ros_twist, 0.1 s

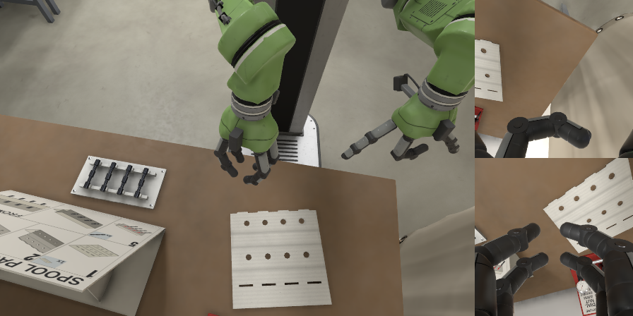R 499 -128 193, 22 -3 -98, 44 90 7, 19, tips 18 -21 146, 18 14 145, -18 14 145, -18 -14 145. L 448 171 180, 18 2 -98, -29 96 -3, 126, tips 18 99 131, 18 -103 128, -18 22 97, -18 103 128. Base. Camera 730 -121 692, -45 -4 -89, -7 100 -1

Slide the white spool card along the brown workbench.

right_twist: {linear: {x: 0.057, y: 0.072, z: 0.000}, angular: {x: -0.36, y: -0.11, z: 1.20}}
right_gripper: {position: 0.022}
right_thumb: {thumb_x: 0.000, thumb_y: -0.024, thumb_z: 0.014}
right_index: {index_x: 0.000, index_y: 0.060, index_z: 0.018}
right_middle: {middle_x: 0.000, middle_y: 0.060, middle_z: 0.018}
right_ring: {ring_x: 0.000, ring_y: -0.060, ring_z: 0.018}
left_twist: {linear: {x: 0.053, y: 0.005, z: -0.009}, angular: {x: 0.16, y: -0.03, z: -0.42}}
left_gripper: {position: 0.126}
left_thumb: {thumb_x: 0.000, thumb_y: 0.000, thumb_z: 0.000}
left_index: {index_x: 0.000, index_y: 0.000, index_z: 0.000}
left_middle: {middle_x: 0.000, middle_y: 0.000, middle_z: 0.000}
left_ring: {ring_x: 0.000, ring_y: 0.000, ring_z: 0.000}
cmd_vel: {linear: {x: 0.000, y: 0.000}, angular: {z: 0.00}}
